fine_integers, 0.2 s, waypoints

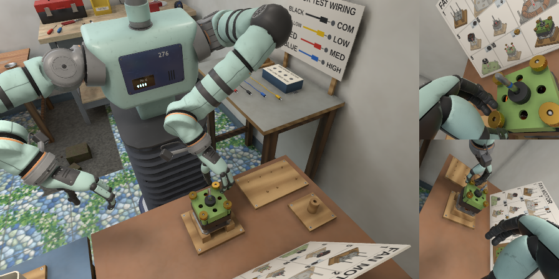R 423 -253 212, 0 0 -100, 51 86 0, 65, tips 12 1 104, 20 78 105, 5 79 105. L 442 31 125, 0 0 -100, -83 -56 0, 28, tips 12 -19 105, 20 -59 106, 5 -59 105. Base. Camera 833 -146 664, -69 30 -66, 43 90 -5
42290,-25306,21195,-8216,-30308,-6,6467,1222,112,10390,2017,7827,10535,502,7852,10492,44170,3112,12518,27700,-14748,-46,2764,1207,-1907,10459,2000,-5923,10571,515,-5940,10543,0,0,0

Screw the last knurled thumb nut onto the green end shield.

42276,-25309,21199,-8312,-30332,-22,6481,1223,95,10387,2021,7880,10528,504,7836,10491,44135,3020,12621,27654,-14782,-12,2006,1307,-2507,10459,2000,-5322,10571,515,-5440,10543,-2,-9,5
